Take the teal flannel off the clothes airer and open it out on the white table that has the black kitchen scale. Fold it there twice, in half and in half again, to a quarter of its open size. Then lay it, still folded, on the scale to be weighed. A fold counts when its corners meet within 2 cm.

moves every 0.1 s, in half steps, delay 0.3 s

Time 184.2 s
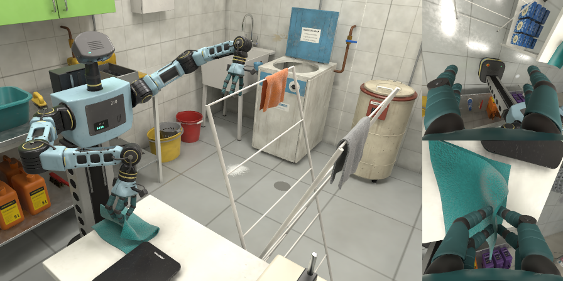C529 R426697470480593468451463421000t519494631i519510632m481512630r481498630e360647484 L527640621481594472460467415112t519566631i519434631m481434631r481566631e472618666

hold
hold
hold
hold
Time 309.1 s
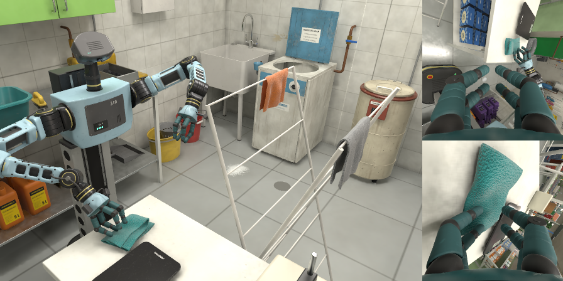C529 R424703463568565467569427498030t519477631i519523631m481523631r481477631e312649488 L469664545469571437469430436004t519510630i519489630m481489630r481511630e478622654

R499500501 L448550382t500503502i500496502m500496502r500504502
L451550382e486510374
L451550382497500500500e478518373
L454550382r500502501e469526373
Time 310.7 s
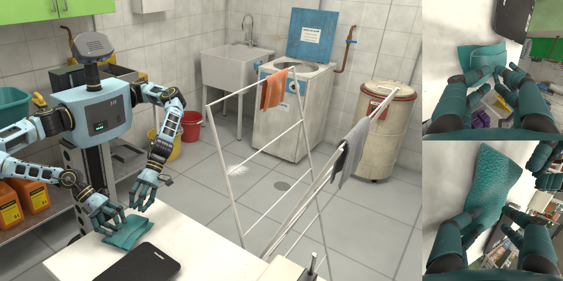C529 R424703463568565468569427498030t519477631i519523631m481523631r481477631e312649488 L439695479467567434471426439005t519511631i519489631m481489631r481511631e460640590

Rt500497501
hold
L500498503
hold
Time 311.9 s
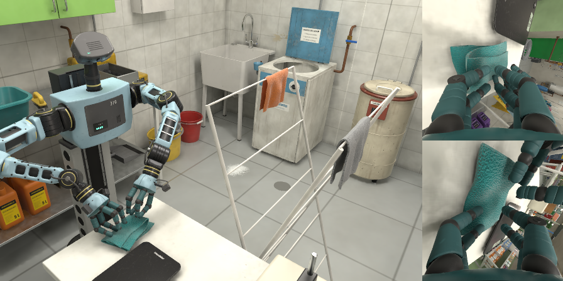C529 R424703463568565468569427498030t519477631i519523631m481523631r481477631e312649488 L438698477468567433471426440005t519511631i519489631m481489631r481511631e458642588

hold
L500502503
L500506503
L500510503
L498512504
L498514504
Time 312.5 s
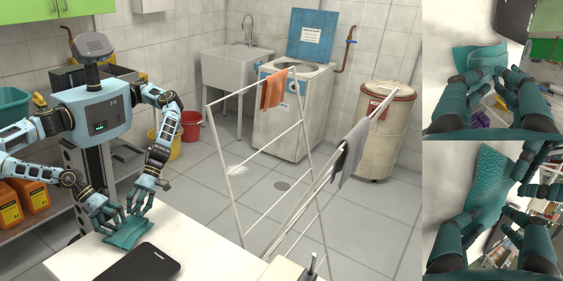C529 R424703463568565468569427498030t519477631i519523631m481523631r481477631e312649488 L438698477468567433471426440005t519511631i519489631m481489631r481511631e458643588

L500514506
Rt500497500 L501514504
L501514504
L501514504
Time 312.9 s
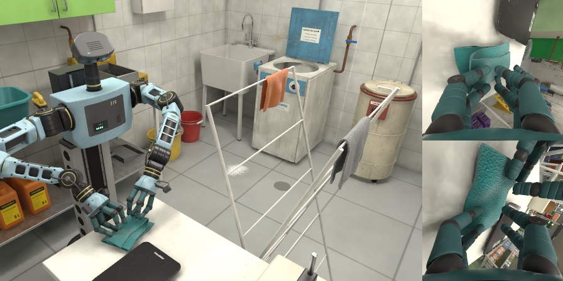C529 R424703463568565468569427498030t519477631i519523631m481523631r481477631e312649488 L438700477468567433471426440005t519511631i519489631m481489631r481511631e458644588

L501512507
L503512509
L503512509
L503512509
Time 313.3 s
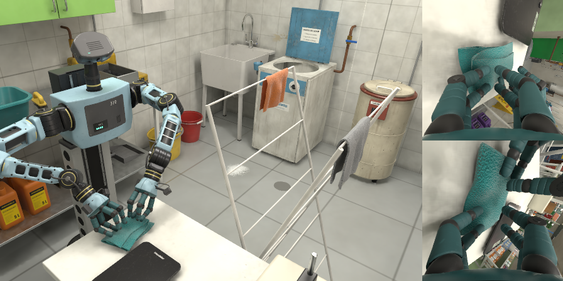C529 R424703463568565468569427498030t518477631i519523631m481523631r481477631e312649488 L438703477468567433471426440005t519511631i519489631m481489631r481511631e458645588

L501510507
L501508507
R500498503t501497501 L500498503
Lm500496502
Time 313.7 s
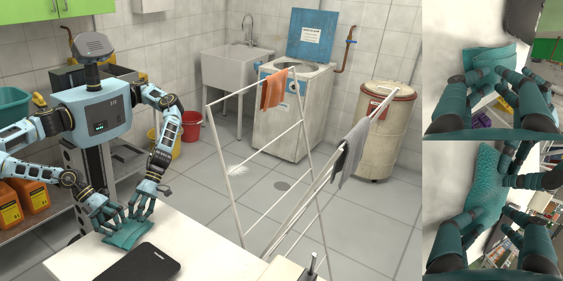C529 R424703463568565468569427498030t518477631i519523631m481523631r481477631e312649488 L438705478468567433471426440005t519511631i519490631m481490631r481511631e459646589

Li500497501m500495502
Rt500497501 Li500496501m500495502
Lm500495501
hold
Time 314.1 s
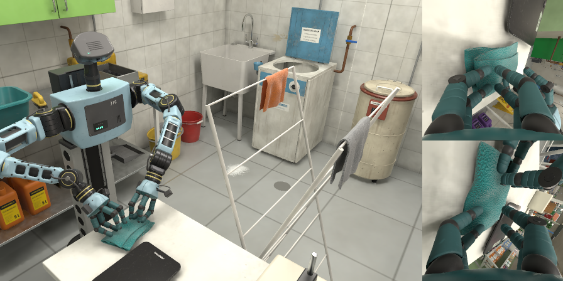C529 R424703463568565468569427498030t519477631i519523631m481523631r481477631e312649488 L439705478468567433471426440004t519511631i519491630m481492630r481511631e459646589

Li500497501m500495501
Lm500495502
R500494503 Lm500495502
R500486503 L500502503i500497502
R499480501504504504500 Lm500495502
R496476501510508510500 L500504503
R493482501518512516500t499499500 Li500497501
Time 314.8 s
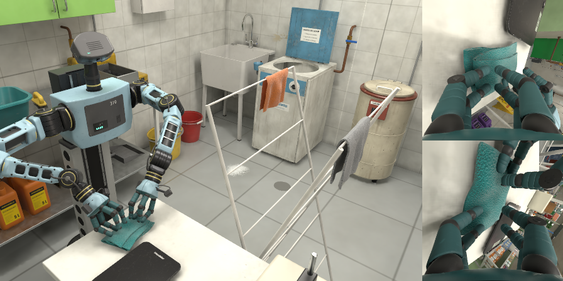C529 R424702463568565468569427498030t519477631i519523631m481523631r481477631e312649488 L439705478468567433471426440005t519511631i519489631m481490631r481511631e459646589

R490492501523516522500t500501500 L500504503
R487498501527518527500t500502499 Lm500494502
R486502502529520528500t500502499
R484504501530520529500
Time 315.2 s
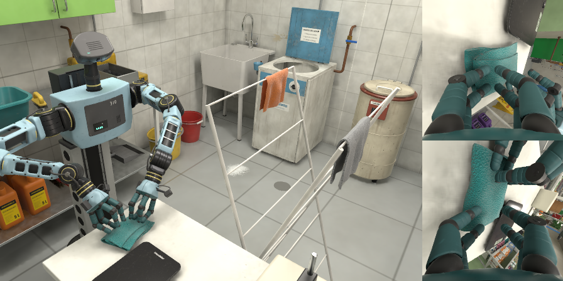C529 R423700463563571469572432490032t518474632i519523631m481523631r481477631e313648488 L439705478468567433471426440005t519511631i519489632m481490631r481511631e459647589

R487504501529520528500t500501500
R490506501524516526500 Lm500493502
R494512500522514523500 Li500496501
R499520499516508520500
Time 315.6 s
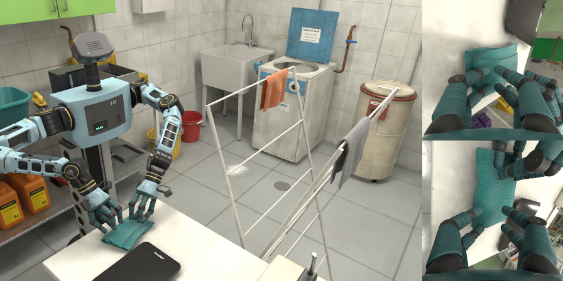C529 R420701463547585476580447471030t519476631i519523631m481523631r481477631e318646486 L439705478468567433471426440005t519511631i519490631m481490631r481511631e459647589

R504524499512504519500 Li500496500
R509520497507500513500
R513512496504500510500 Lm500492502
R514506495 Li500496501
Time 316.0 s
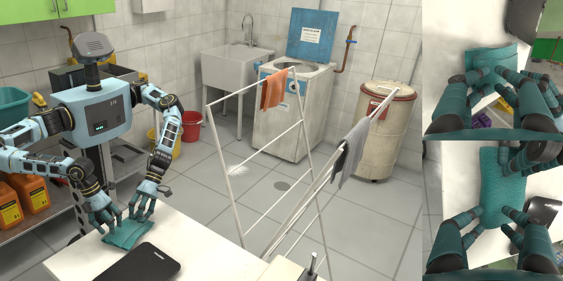C529 R419703463534593484583462460030t519477631i519523631m481523631r481477631e324644484 L439705478468567433471426440005t519511631i519489631m481490631r481511631e459647589

R516502494e531490496
R514500495500500503500 Li500496502
R510498496
Li500496502m500492503
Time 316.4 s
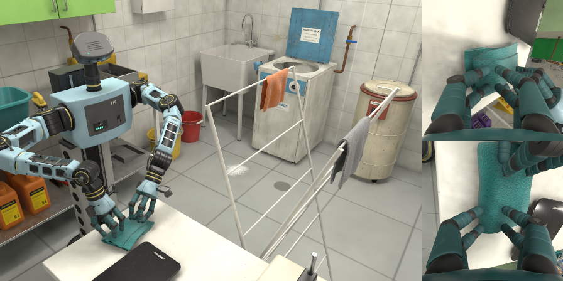C529 R421706462529595486586468459030t519477631i519523631m481523631r481477631e331643482 L439705478468567433471426440006t519511631i519489630m481489631r481511631e459647589

hold
hold
hold
R501500501499500499500
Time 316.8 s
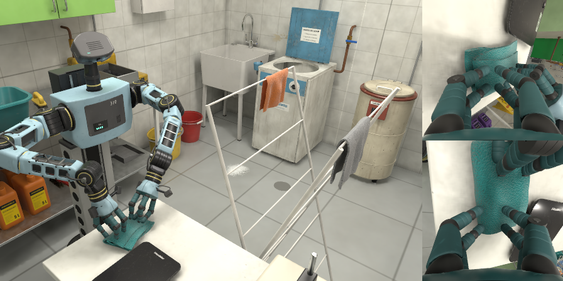C529 R422706461528595486586469459030t519477631i519523631m481523631r481477631e333642482 L439705478468567433471426440006t519511631i519489631m481489631r481511631e459647589

R501500501499500496500
R500502503497500494500
R499502501496500493500
R498502504495500491500
R498502504496500490500
R499502501
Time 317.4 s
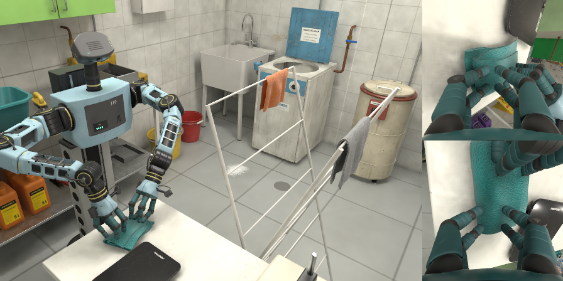C529 R423706461530594486585467459030t519477631i519523631m481523631r481477631e331642482 L439705478468567433471426440006t519511631i519489631m481489631r481511631e459647589

R500502503497500494500 Li500497501
hold
hold
hold
